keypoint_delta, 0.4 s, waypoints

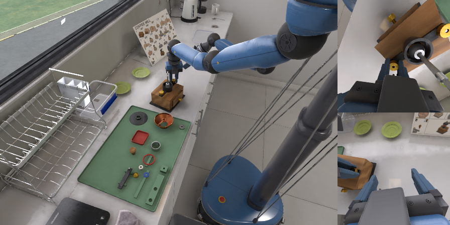R 120 735 1171, -64 75 13, 20 0 98, 94. L 35 775 1033, 0 100 1, -99 0 -15, 24. Base. Camera 1737, 1 71 70, 100 -1 0

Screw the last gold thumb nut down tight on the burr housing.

R500500500 L499500500529501519475501482 B500500500
